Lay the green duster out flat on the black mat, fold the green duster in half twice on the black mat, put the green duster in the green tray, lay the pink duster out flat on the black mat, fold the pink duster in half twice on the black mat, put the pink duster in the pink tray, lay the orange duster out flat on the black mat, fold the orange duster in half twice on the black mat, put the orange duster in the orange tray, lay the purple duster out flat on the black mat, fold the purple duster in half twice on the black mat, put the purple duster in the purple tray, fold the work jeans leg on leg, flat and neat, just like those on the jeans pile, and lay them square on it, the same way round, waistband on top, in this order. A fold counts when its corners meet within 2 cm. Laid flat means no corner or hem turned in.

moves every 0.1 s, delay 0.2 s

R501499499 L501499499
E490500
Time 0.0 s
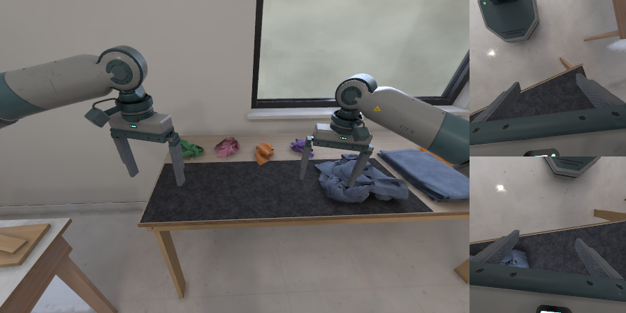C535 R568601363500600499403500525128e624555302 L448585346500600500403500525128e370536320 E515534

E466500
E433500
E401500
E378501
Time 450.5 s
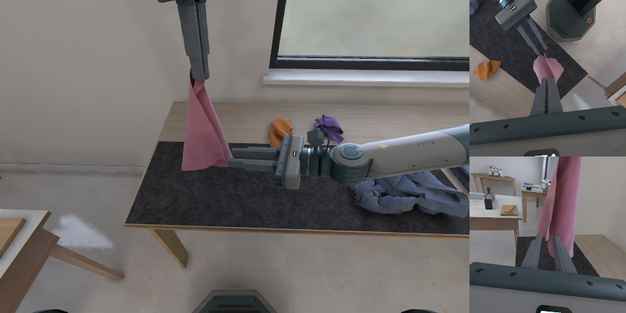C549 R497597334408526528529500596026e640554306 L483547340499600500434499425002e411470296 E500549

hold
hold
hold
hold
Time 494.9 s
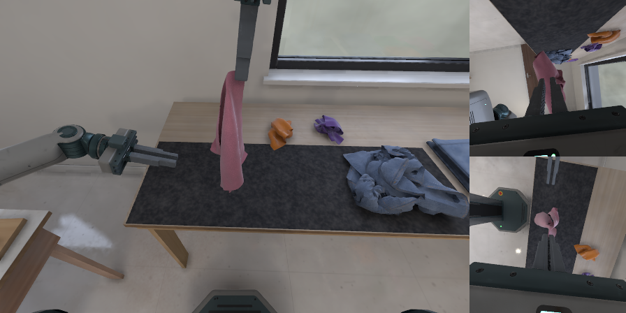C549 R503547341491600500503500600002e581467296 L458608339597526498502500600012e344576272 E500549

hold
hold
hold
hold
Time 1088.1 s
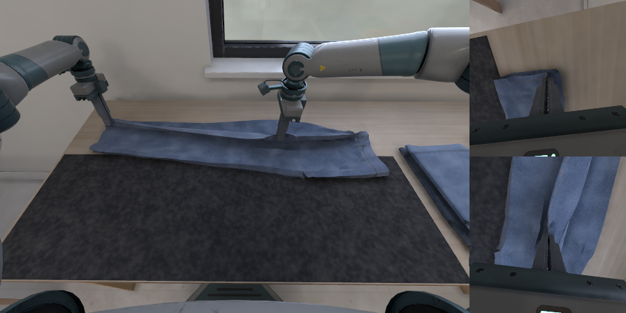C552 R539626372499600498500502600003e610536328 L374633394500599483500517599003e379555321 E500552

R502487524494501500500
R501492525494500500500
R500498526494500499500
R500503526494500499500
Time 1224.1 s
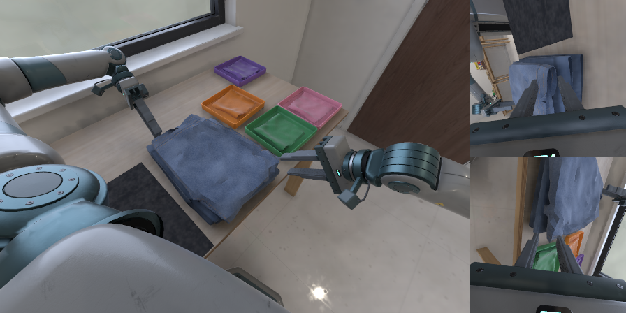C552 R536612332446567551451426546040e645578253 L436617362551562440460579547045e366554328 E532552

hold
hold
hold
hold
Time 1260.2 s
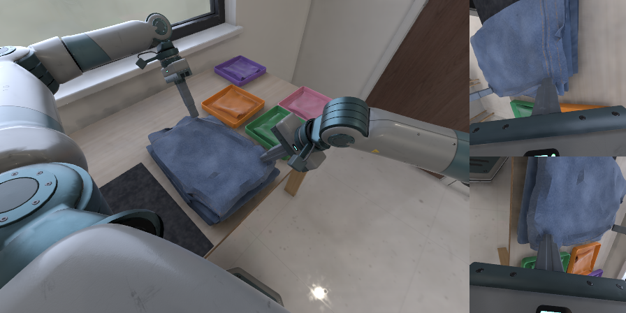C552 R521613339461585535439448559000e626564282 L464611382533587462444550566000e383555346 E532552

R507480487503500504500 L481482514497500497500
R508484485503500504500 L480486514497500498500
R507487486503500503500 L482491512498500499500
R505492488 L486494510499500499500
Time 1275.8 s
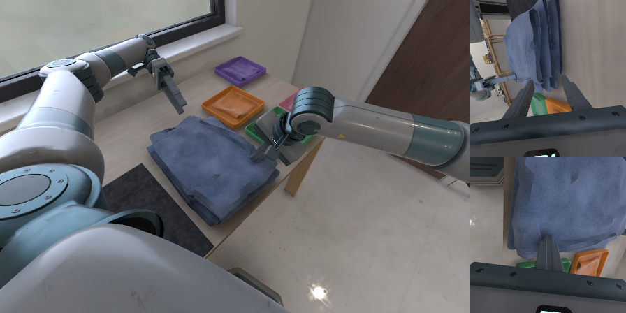C552 R514619342469591528434458563000e614565290 L450618398554556437464583542062e400567356 E532552

R503500493
R503501493
R503501493
hold
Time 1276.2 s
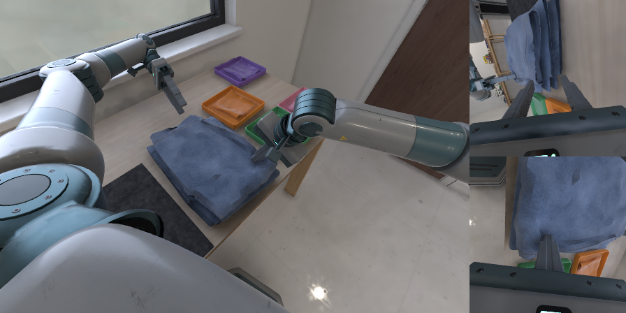C552 R514619340469591529434458563000e615565290 L450618398554556437464583542062e400567356 E532552

R502500495
hold
hold
hold
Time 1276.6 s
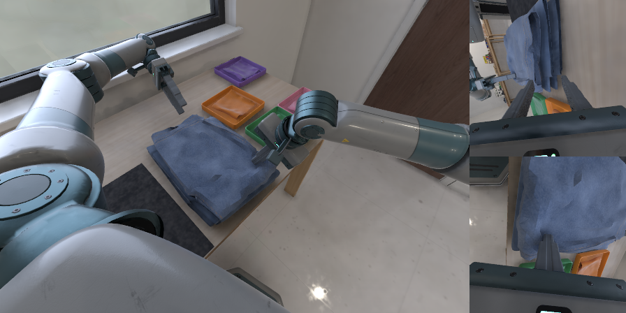C552 R515620339469591529434458563000e616565289 L450618398554556437464583542062e400567356 E532552

hold
R501494497
R500488497
R501481497
R502475497
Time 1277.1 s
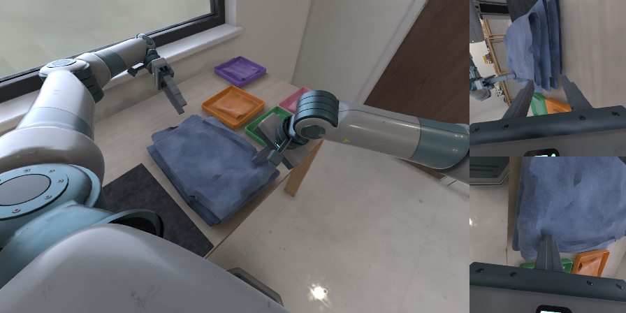C552 R515618339469591528434458563000e616564289 L450618398554556437464583542062e400567356 E532552

R506471497499500499500
R510470498
R514470498
R515473498
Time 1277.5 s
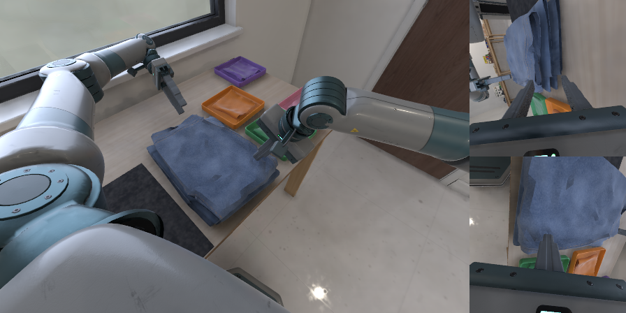C552 R516611339470591528434459563000e617559289 L450618398554556437464583542062e400567357 E532552

R514478498
R512484497
R508490498500500499500
hold
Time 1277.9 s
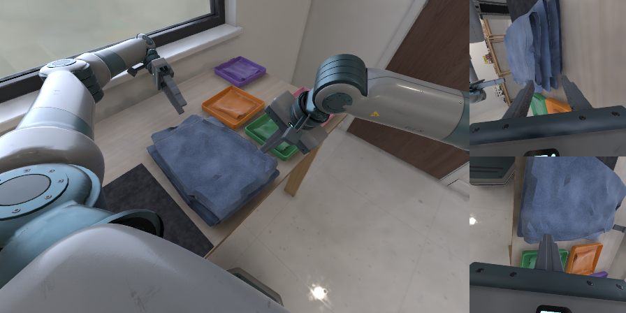C552 R521603338470591528434459563000e620554287 L450618398554556437464583542062e400567357 E532552

hold
hold
hold
R504498497 L500493497502500502460
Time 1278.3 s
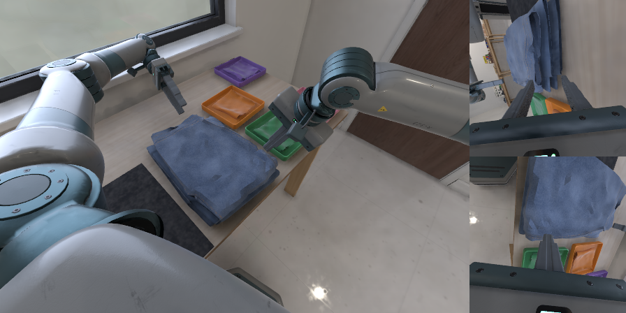C552 R522602338471592528434460563000e620553287 L450618398554556437464583542062e400567357 E532552

R507496496499500500500 L499486495504500503460
R512494495 L499478491507500505460
R516491494 L499474486509500507474
R519489494499500499500 L499476480510500509500
R521488493 L499480474511500510500
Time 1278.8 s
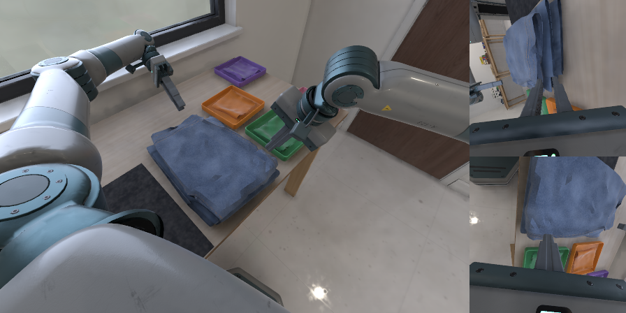C552 R524601337471592527434460564000e622552285 L449614396552560439461580546002e394563353 E532552

R521489493499500499500 L501487468512500509500
R521490493499500499500 L502492464511500509500
R519491493e511490489 L505496463510500508500
R518492493499500499500 L506498463510500508500
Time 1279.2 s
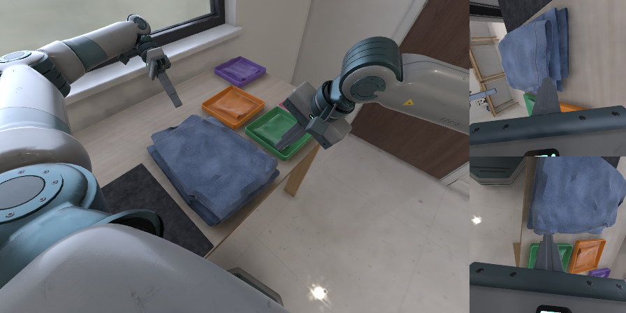C552 R530598336472592526433462564000e627550282 L449609389544573448453569555000e382557345 E532552

R518493493499500498500 L508499464510500507500
R519493492 L508500464509500507500
R519492492499500498500 L510505465507500506500
R519492491 L511511468505500504500
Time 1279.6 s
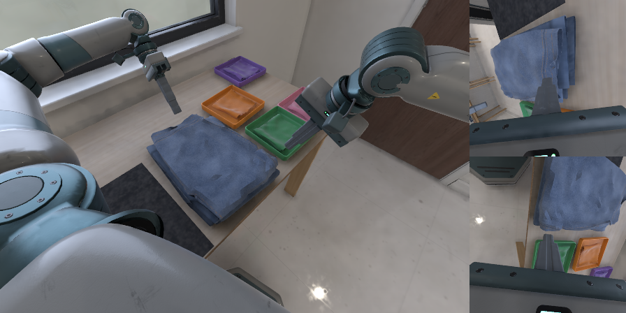C552 R536595334473593525433463564000e630546278 L451608378537582456447557562000e374554338 E532552

R519493491499500499500 L510520474503500503500
R518493491499500499500 L506526481502500502500
R515494492498500499500 L504525488
R512495493 L502520494
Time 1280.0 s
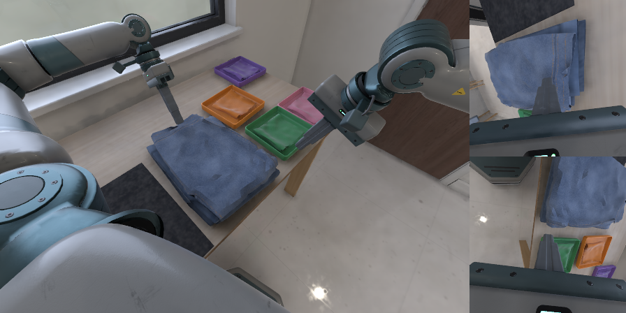C552 R542593332474594524432465565000e634545274 L454612369533586461444551565000e371554335 E532552

R508497495 L501512497
hold
hold
hold
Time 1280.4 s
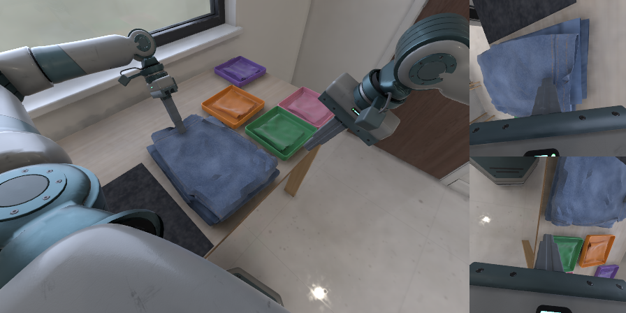C552 R546592331475594523432466565000e636544272 L455618367532587462444550566000e371555335 E532552

hold
L499500498
L498499497
L496499496
L495499495
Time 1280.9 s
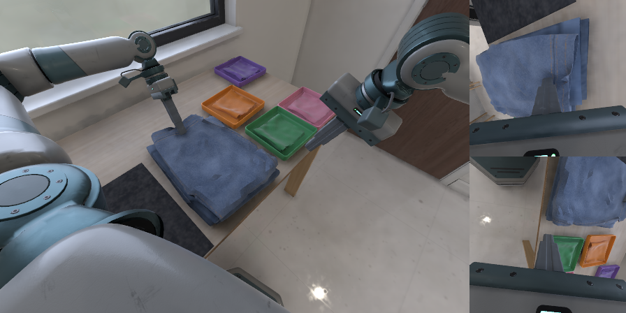C552 R546592330475594522432466565000e636544272 L455619367532587462444550566000e371555335 E532552

L494499494
L494499493
L494500493
L495500494
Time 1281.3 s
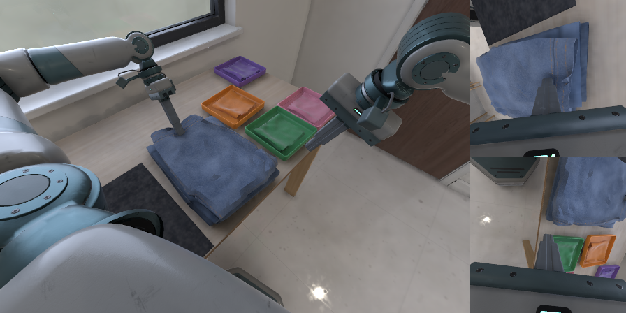C552 R546592330475594522432466565000e636544272 L453618365533587462444550566000e369554333 E532552

L496500495
L497500496
L498500497
hold
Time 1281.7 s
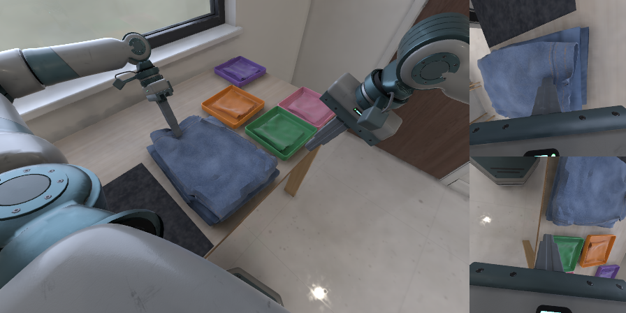C552 R546592331475594522432466565000e636544272 L452619364533587462444550566000e368554332 E532552

hold
hold
L500492498
L500483499
L499473503500500499500
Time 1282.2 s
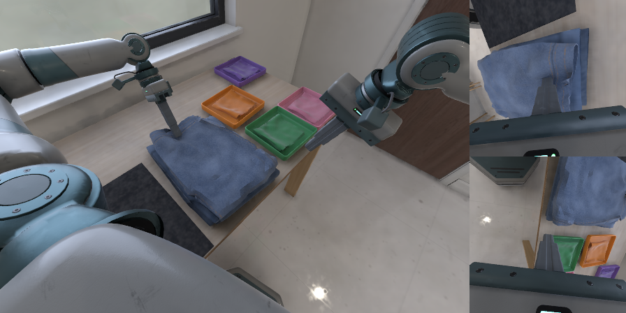C552 R546592331475594522432466565000e636544272 L451618364533587462444550566000e368553331 E532552

L499468508499500499500
L500469518498500498500
L501474526497500498500e515499518
R500499499 L502479532497500498500
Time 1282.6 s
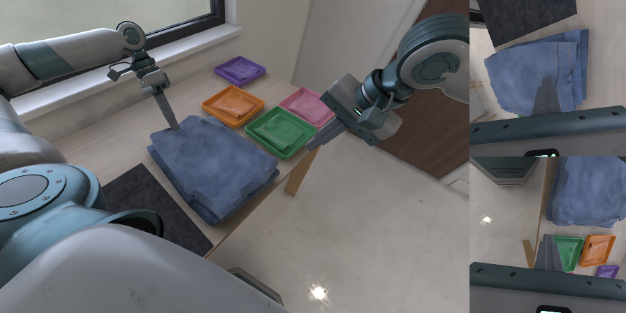C552 R546592331475594522432466565000e636544272 L451610366533586461444551565000e369553332 E532552

L504483535497500498500
L507488536497500498500
L510493537497500497500
L513498537497500497500
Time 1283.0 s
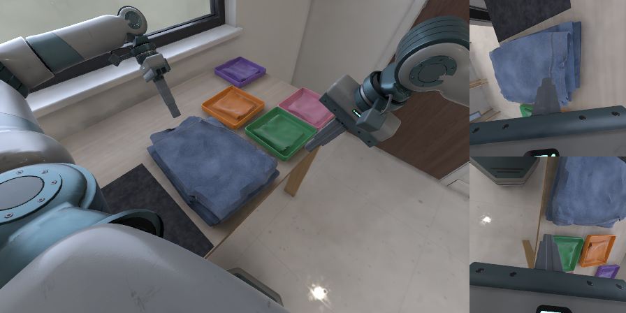C552 R546593330475594522432466565000e636545272 L452605377536583458446555563000e375554339 E532552

L515500537498500497500
L517501536498500498500e537505530
L518502535498500498500
L517501528498500498500
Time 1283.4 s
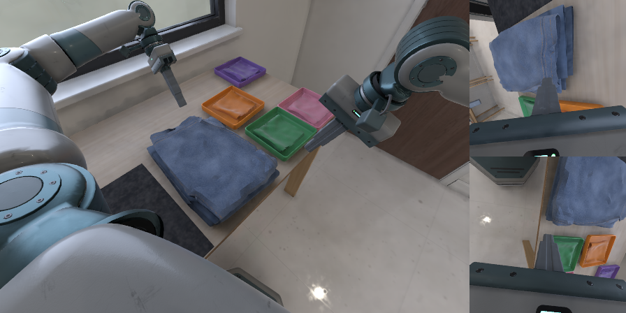C552 R546593330475594522432466565000e636545272 L456605389539580455448559561000e385557348 E532552

L514501521
hold
L504500505
hold
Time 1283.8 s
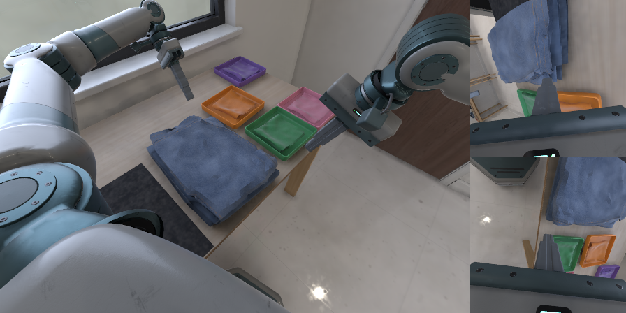C552 R546592330475594522432466565000e635544272 L460605397540579453449562560000e393557354 E532552

hold
hold
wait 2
L504501497499500499540
L507505495498500499540
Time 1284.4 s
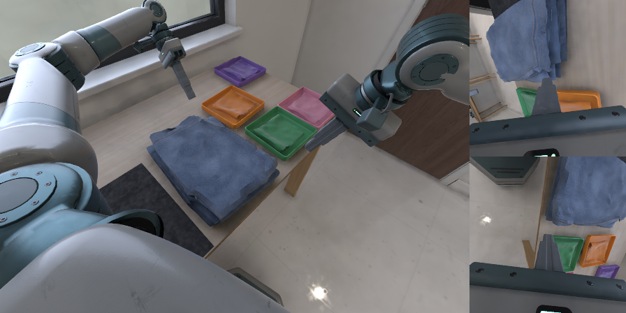C552 R546592330475594522432466565000e636544272 L461606398540579453449561560000e394557354 E532552

L512509494497500498540
L516513492497500497515
L517515490497500497500
L516517488497500497500
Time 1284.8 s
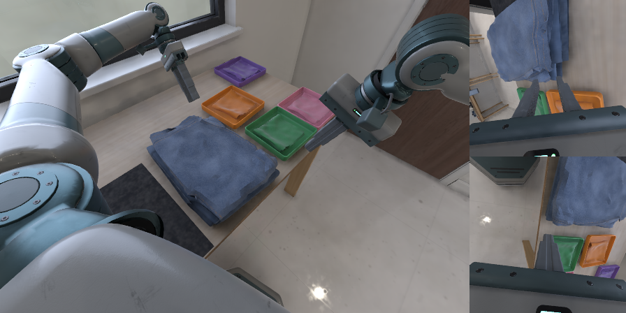C552 R546592330475594522432466565000e636544272 L464608397542577451450564558046e395559355 E532552

L514518487497500498500
L514518485498500498500
L514518485
L513518486499500499500
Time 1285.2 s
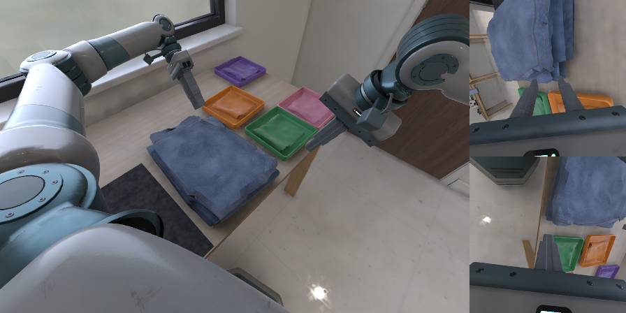C552 R546592330475594522432466565000e636544272 L468614393543574449452567556046e395562355 E532552

L510515489
L507511492
hold
hold
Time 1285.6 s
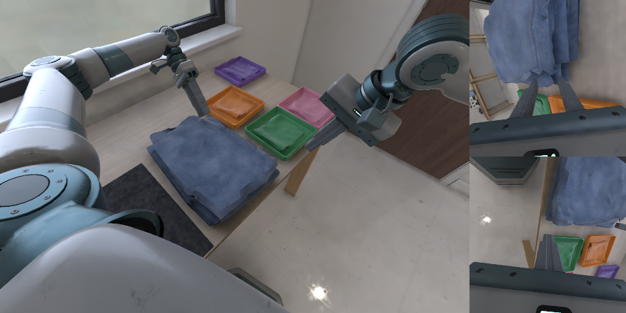C552 R546592330475594522432466565000e636544272 L472620390544573448452568556046e395564354 E532552

hold
hold
L502499497501500500500
L504499496502500501500
L505499494503500502500
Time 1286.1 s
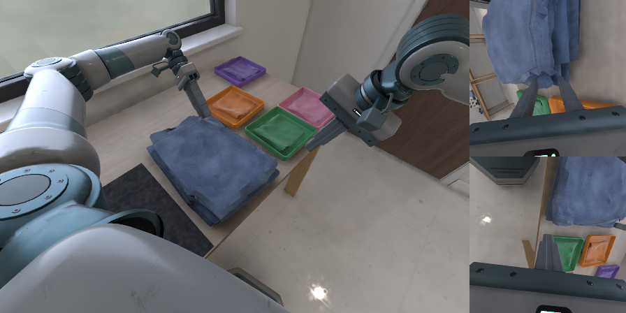C552 R546592330475594522432466565000e636544272 L472620390544573448453568556046e395565354 E532552

L506499493503500503500
L507499491
L509499489502500502500e500496500
L510499487
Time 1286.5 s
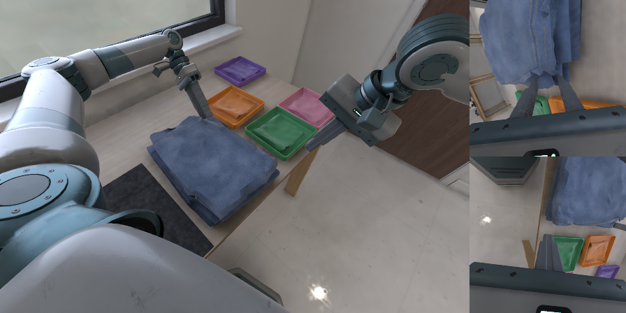C552 R546592330475594522432466565000e636544272 L474620389542576451451565558046e394564353 E532552

L511499486
L507498490
L505499494
hold
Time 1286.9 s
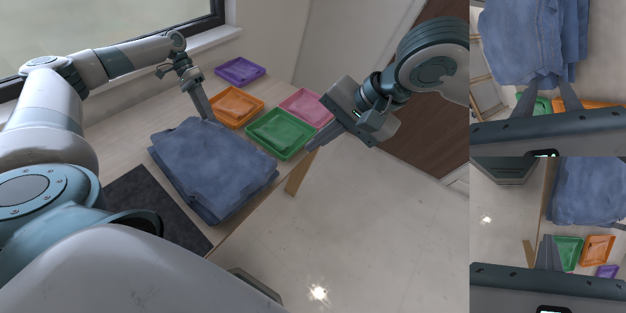C552 R546593330475594522432466565000e636545272 L476621385541577452450564559046e393564353 E532552

hold
hold
hold
L501498498500500500460
L501499498500500500460
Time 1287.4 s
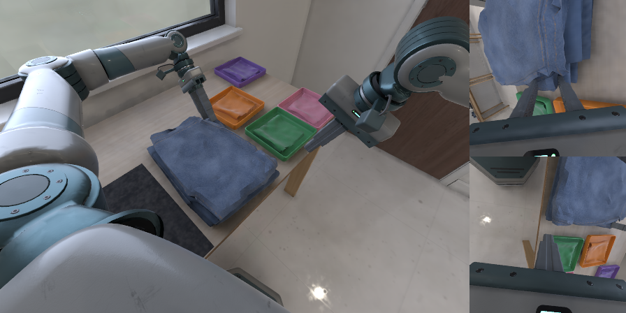C552 R546593330475594522432466565000e636545272 L477621385541577451450564559046e393564353 E532552

L501499498500500500460
L500499498500500499493
hold
L500499499500500500495
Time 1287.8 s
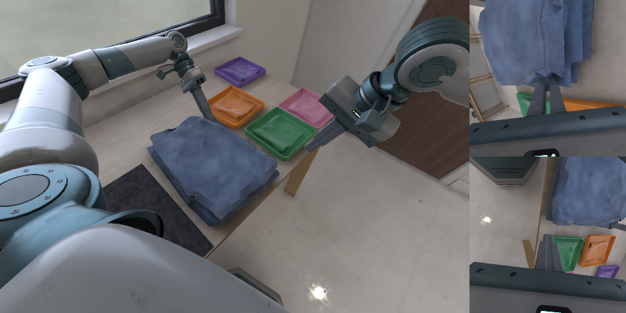C552 R546593330475594522432466565000e636545272 L477621385542577451450564559009e393564353 E532552

L500499499500500500495
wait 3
L500495500498500499500
L499491500496500497500
L499487501493500495500
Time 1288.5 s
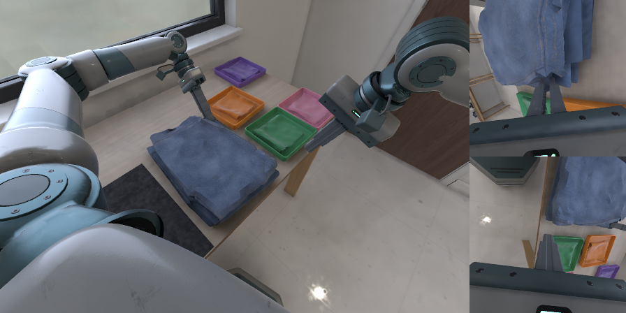C552 R546593330475594522432466565000e636545272 L477621385542577451450564558009e393564353 E532552

L498484502492500493500
L498482502490500491500
L498482501490500491500
L498483500489500491500
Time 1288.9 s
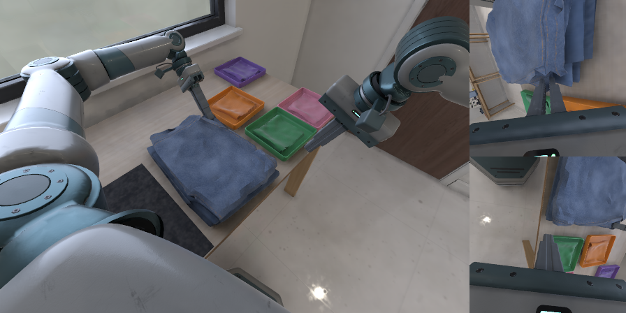C552 R546593330475594522432466565000e636545272 L476618385546571446454571554009e395565354 E532552

L498484499489500491500
L498485499489500490500
L497486499489500491500
L497489498491500492500
